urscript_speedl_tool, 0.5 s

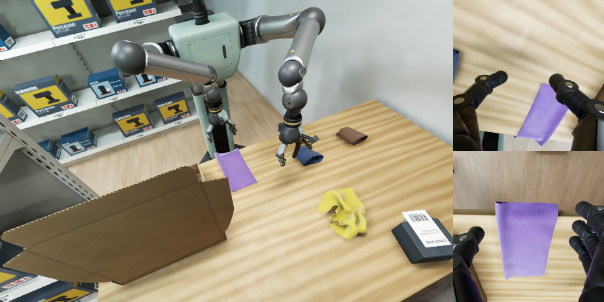R -109 698 731, 4 100 -5, 89 -2 46, 106, tips 0 -64 145, 23 61 147, 0 60 147, -23 59 146. L 165 623 491, -2 97 -24, -77 -17 -62, 49, tips 0 34 145, 23 -103 129, 0 -33 147, -23 -103 129. Base. Camera 805, -9 74 66, 99 12 0

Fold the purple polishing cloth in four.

speedl(in_tool([0.006, -0.001, 0.014, -0.05, -0.06, -0.57]), a=5) # right
rq_move(82) # right
set_thumb([0.000, 0.026, 0.000]) # right
set_index([0.000, -0.015, 0.000]) # right
set_middle([0.000, -0.017, 0.000]) # right
set_ring([0.000, -0.019, 0.000]) # right
speedl(in_tool([0.000, 0.001, 0.000, 0.00, 0.00, 0.00]), a=5) # left
rq_move(154) # left
set_thumb([0.000, 0.000, 0.000]) # left
set_index([0.000, 0.000, 0.000]) # left
set_middle([0.000, 0.000, 0.000]) # left
set_ring([0.000, 0.000, 0.000]) # left
set_base([0.000, 0.000, 0.000])
